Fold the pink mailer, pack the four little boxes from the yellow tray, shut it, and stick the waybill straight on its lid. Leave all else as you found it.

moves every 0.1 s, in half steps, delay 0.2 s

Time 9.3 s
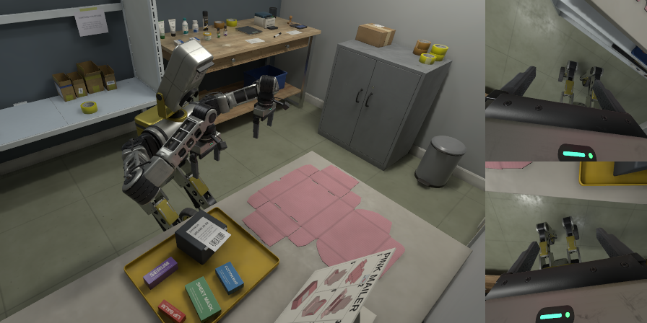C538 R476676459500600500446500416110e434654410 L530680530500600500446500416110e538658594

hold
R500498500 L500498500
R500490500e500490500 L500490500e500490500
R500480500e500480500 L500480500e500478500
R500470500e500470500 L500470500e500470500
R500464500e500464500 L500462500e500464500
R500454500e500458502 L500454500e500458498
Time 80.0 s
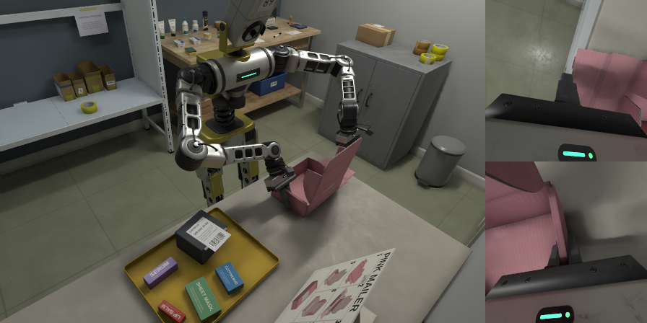C538 R553702442540582460428502431009e468640433 L621696508517598487427504431000e616625584

hold
hold
L498500498e502490498
Le502490498
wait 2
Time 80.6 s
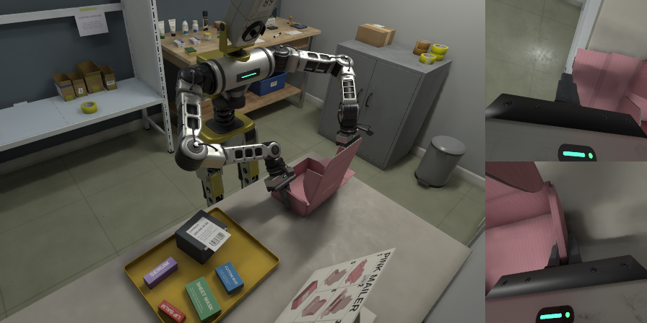C538 R553702442540582460427502431009e468641433 L620696507517598487427504431000e617624584

L504524506
L506546512
L506548510
L502534502
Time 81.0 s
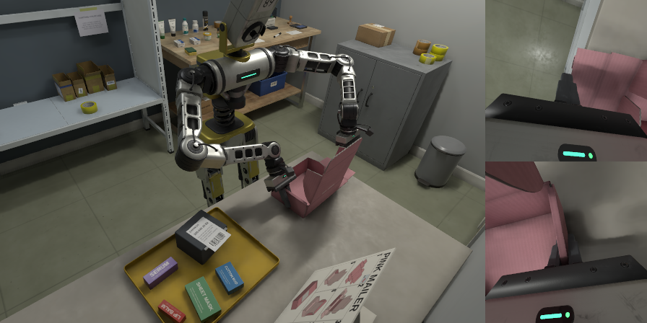C538 R553702442540582460427502431009e468641433 L621700508517598487427504431000e616626584

L492518492
L488504486
L492500490
L496498496498500504500
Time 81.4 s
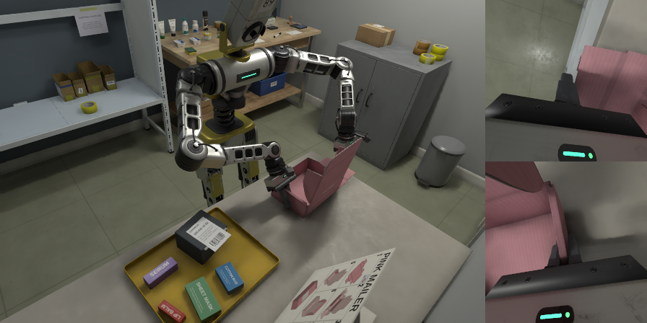C538 R553702442540582460427502431009e468641433 L620706508517598487427504431000e616628582

L500492498496500506500
L500486498494500506500
L498478496490500510500
L494470494486500516500
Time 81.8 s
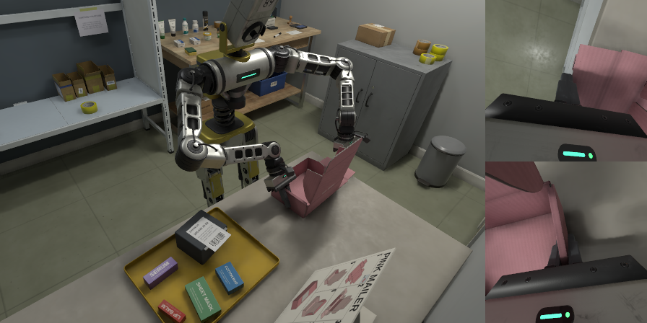C538 R553702442540582460427502431009e468641433 L619704507514598485427499431000e616627584

L486464488482500518500
L478462482482500520500
L468470472484500518500
L460478462486502516500
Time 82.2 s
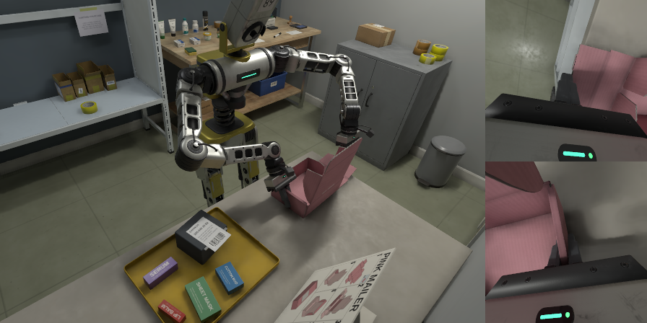C538 R553702442540582460427501431009e468641433 L618697506504597474429485432000e615625590

L452482456486502516500
L450484452488500514500
L452492454492500508500
L452504456
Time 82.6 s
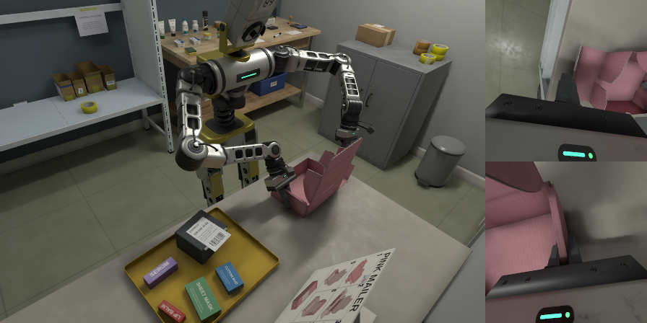C538 R552702442539582459427501431009e468641433 L610692499493593464431469434000e616626588

L456522460
L460538464
L470544472
L480544482
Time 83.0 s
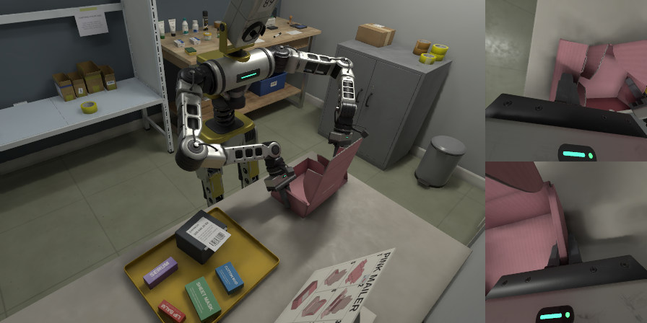C538 R552702442539583459427501431009e468641433 L600695489491592462432466435000e616629579

L492538492
L504526502502500500500e498504494
L522488520508500494500e504478508
L538452536516500484500
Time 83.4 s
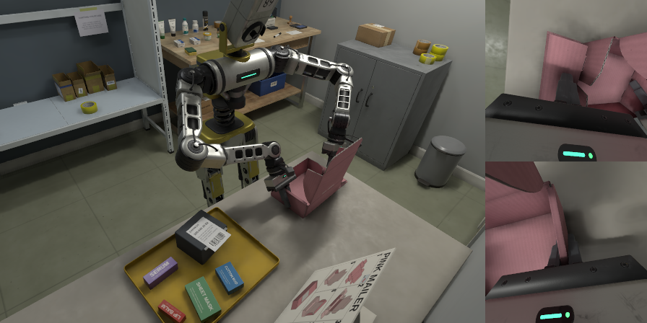C538 R552702442539583459427501431009e468640433 L597702486490592462432466436000e616632576

L550456544524500476500
L552482546528500470500
L542516536528500470500
L526534522524500474500
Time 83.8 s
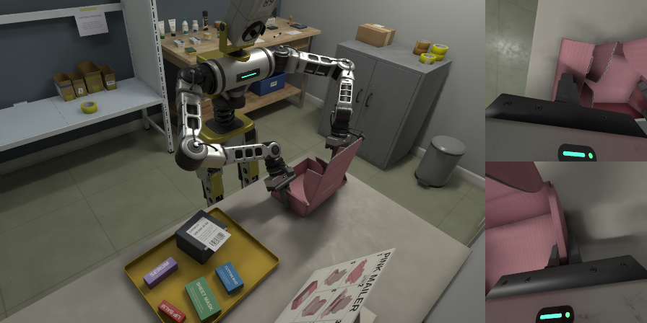C538 R552702442540583460427501431009e468640433 L605694494503596474428483432000e617625577

L514528510514500486500
hold
hold
hold
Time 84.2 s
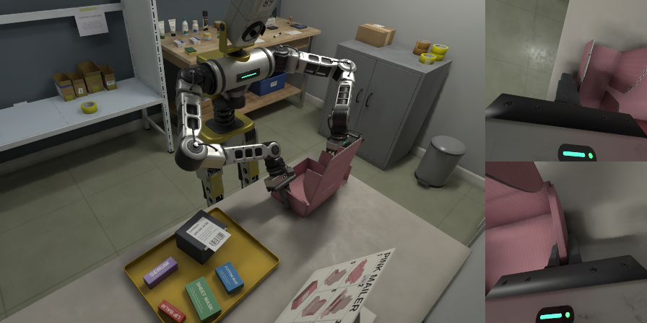C538 R552702442540583460427501431009e468640433 L610699499517598487427503431000e617626573

L496516492
L494530486
L494534488
L496526492
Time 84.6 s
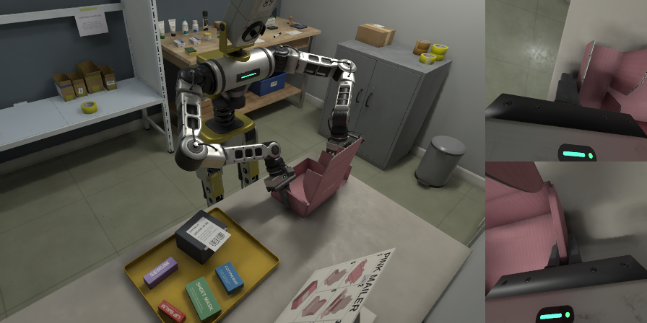C538 R552702442540583460427501431009e468640433 L609702497517598487427503432000e616628571

L488514486
L480504478
R498514498 L482504480
L490502488496500504500
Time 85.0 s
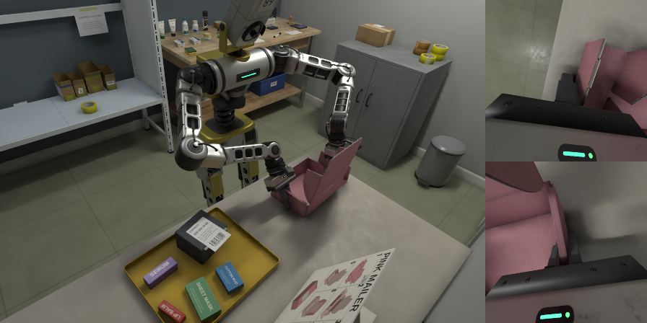C538 R552702442539583460427501431009e468640433 L607705495517598488427504431000e616630568

L492496490494500508500
L492488492492500510500
L488476490488500512500
L484468488484502516500
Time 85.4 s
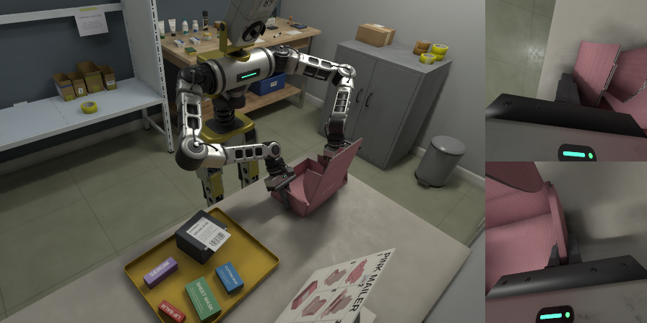C538 R552702442539583459427501432009e468640433 L607705494515598486428501431000e616629569

L480464482480502520500
L476462476478502522500
L468468470478502524500
L462476468478502524514
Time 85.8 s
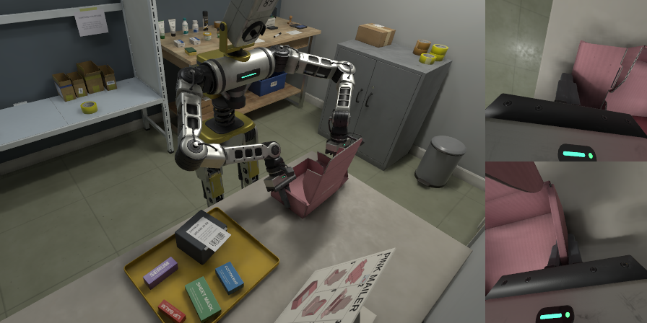C538 R552702442539583459427501432009e468640433 L604697492503596473429483432000e616628575

L458484474476502530512
L470488486472502536535
L504490516466500538500
L536490538462496534540
